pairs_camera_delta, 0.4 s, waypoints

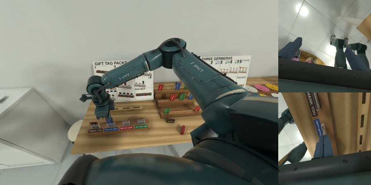R -158 133 481, 0 76 65, -10 -65 75, 0. L -485 223 232, 0 74 67, 88 -32 35, 110. Base. Head -28 42. Camera 534, 0 -74 -67

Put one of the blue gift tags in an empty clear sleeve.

R: position x=+0 y=+16 z=+15 | base forward=+0 left=+0 turn_left=+0.0
